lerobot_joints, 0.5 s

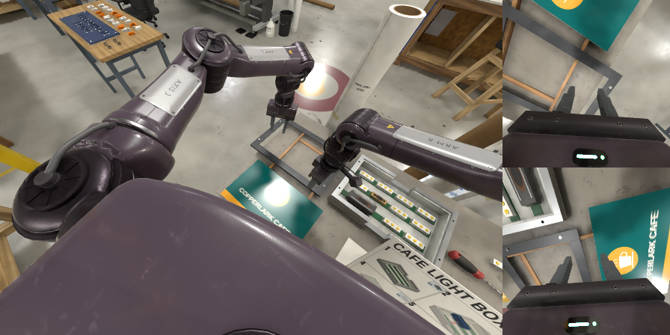R joints 90 15 -109 88 -71 1 93, 471 -28 1013, 1 0 -100, -94 34 -1, 55. L joints 93 18 -116 50 -76 22 137, 603 207 1038, -10 -3 -99, -25 97 -1, 42. Torso joints 893. Base. Head 32 60. Camera 111 44 1587, 42 26 -87, 52 -85 0
{"right_j1.pos": 90.3, "right_j2.pos": 15.2, "right_j3.pos": -108.7, "right_j4.pos": 87.9, "right_j5.pos": -71.2, "right_j6.pos": 0.5, "right_j7.pos": 92.5, "right_grip.pos": 50, "left_j1.pos": 92.7, "left_j2.pos": 17.7, "left_j3.pos": -116.2, "left_j4.pos": 49.7, "left_j5.pos": -75.6, "left_j6.pos": 22.5, "left_j7.pos": 137.3, "left_grip.pos": 39, "t1.pos": 893.2, "forward.pos": 0.0, "left.pos": 0.0, "turn_left.pos": 0.0, "pan.pos": 31.6, "tilt.pos": 60.1}

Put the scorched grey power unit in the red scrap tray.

{"right_j1.pos": 90.2, "right_j2.pos": 15.2, "right_j3.pos": -108.8, "right_j4.pos": 87.6, "right_j5.pos": -71.1, "right_j6.pos": 0.6, "right_j7.pos": 92.3, "right_grip.pos": 50, "left_j1.pos": 92.5, "left_j2.pos": 17.4, "left_j3.pos": -116.4, "left_j4.pos": 49.2, "left_j5.pos": -75.6, "left_j6.pos": 22.7, "left_j7.pos": 137.1, "left_grip.pos": 39, "t1.pos": 893.2, "forward.pos": 21.6, "left.pos": -106.8, "turn_left.pos": 2.6, "pan.pos": 31.4, "tilt.pos": 60.1}
